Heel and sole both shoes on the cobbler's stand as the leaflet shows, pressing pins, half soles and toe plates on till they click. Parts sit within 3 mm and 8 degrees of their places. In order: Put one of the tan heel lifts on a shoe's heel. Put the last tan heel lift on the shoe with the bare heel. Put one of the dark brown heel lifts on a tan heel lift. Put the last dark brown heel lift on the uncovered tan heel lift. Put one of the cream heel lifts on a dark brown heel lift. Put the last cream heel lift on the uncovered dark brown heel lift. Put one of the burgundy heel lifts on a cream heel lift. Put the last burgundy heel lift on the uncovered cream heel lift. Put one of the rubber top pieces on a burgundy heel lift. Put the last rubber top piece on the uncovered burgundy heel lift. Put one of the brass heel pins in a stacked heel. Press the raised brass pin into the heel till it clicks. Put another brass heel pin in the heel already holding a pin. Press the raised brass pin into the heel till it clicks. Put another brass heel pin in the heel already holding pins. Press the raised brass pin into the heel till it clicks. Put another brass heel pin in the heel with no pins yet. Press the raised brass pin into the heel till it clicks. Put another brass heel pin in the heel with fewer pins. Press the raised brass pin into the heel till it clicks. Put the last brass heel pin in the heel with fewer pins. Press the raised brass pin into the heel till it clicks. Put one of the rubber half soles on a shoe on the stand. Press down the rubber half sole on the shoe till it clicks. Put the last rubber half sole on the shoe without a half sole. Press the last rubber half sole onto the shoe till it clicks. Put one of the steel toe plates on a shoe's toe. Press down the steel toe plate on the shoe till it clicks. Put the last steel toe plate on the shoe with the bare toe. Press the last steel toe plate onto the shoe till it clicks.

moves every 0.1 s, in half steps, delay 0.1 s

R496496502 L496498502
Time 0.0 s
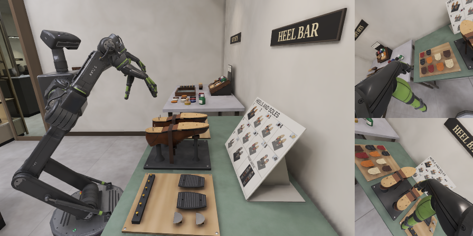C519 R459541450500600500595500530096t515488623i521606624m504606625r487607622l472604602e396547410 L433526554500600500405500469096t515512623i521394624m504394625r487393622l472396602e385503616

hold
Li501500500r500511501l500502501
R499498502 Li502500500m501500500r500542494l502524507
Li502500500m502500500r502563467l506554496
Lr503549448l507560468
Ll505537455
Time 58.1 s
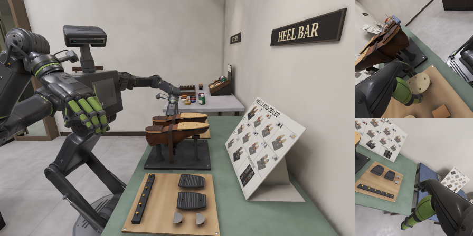C519 R440541362499600500595501468096t515488623i521606624m504606625r487607622l472604602e365547367 L485599520500600498514502599053t515489624i523421626m506421625r490459560l478459554e458548611

L494398464e531478479
L494398464e537482468
L492406454500498500500e544482456
L487420440e552482444
L485440425499498502500e556484432
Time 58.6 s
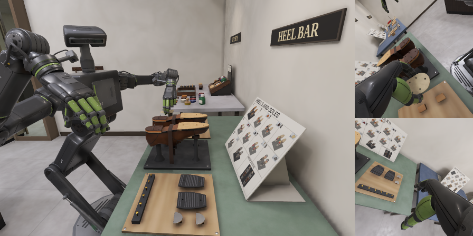C519 R440541362499600500595500468096t515488623i521606624m504606625r487607622l472604602e365547367 L483575510500600498513502599053t515489624i523421626m506421625r490459560l478459554e466544604

L482466409e559488417
L481486401500498500500e556492411
L479496397e550492406
L478500396
L478500396
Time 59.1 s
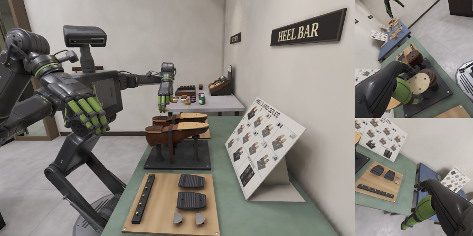C519 R440541361499600500595501468096t515488623i521606624m504606625r487607622l472604602e365547367 L478567482500600499511501599053t515489624i523421626m506421625r490459560l478459554e483540576

L481500395500498500500
L481500395
L481500401
L484500413
L488504436e500492438
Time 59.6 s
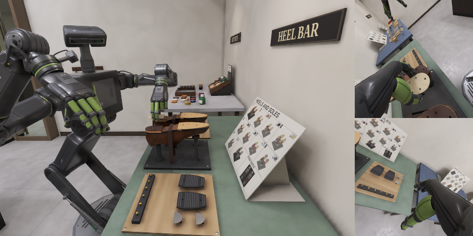C519 R440541361499600500595501468096t515488623i521606624m504606625r487607622l472604602e365547367 L474567456499600500511500599053t515489624i523421626m506421625r490459560l478459554e488539553

L492512462
L496514483497498500500
L498516496
L500512500
L500506503498500499500
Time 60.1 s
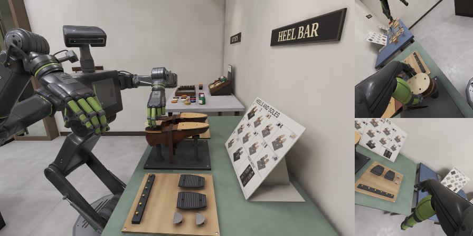C519 R440541362499600500595501468096t515488623i521606624m504606625r487607622l472604602e365547367 L472571445499600499510501600053t515489624i523421626m506421625r490459560l478459554e488539543

hold
hold
hold
hold
hold
L497496503
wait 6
L502502504502500504500
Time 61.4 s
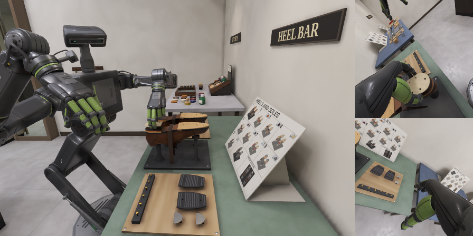C519 R440541361499600500595501468096t515488623i521606624m504606625r487607622l472604602e365547367 L472571445499600498510502600053t515489624i523421626m506421625r490459560l478459554e488540544

L502504504501500508500
L502508504
L500510503
L497510503
L497508503
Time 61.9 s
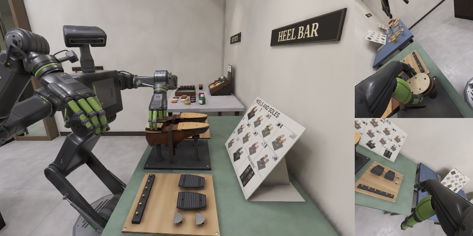C519 R440541362499600500595501468096t515488623i521606624m504606625r487607622l472604602e365547367 L473573446495600499510502600053t515489624i523421626m506421625r490459560l478459554e488542544

L500506503
L499504502
hold
hold
hold
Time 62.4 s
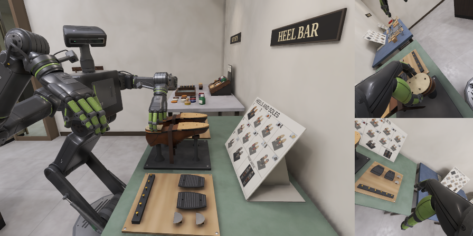C519 R440541361499600500595501468096t515488623i521606624m504606625r487607622l472604602e365547367 L473575445496600499510502600054t515490624i523421626m506421625r490459560l478459554e488543544

Lt500497500i500501500m500501500
L500500503t501500500i500501500m500501500
Lt500502500i500498500m500498500
Lt500504500i500496500m500496500
Lt500505500i500492500m500492500r500500502l500500501
Lt500503500m500494500l501501503
Lt500499500r500499503l501501504
Lt500499500i500499500r500500502l501501503
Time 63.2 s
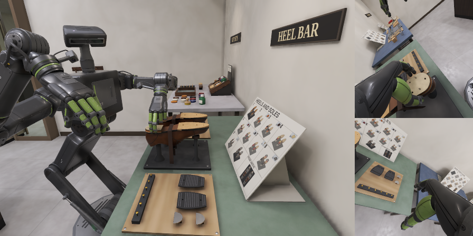C519 R440541361499600500595501468096t515488623i521606624m504606625r487607622l472604602e365547367 L473576445496600499510502600066t515495624i523413626m506414625r490459561l479460556e488543544

Lt500499500r500500502l500500502
L497496503r500500502
L499484504r500500502l500500501
L499468504
L504462514r500501501
L510470532
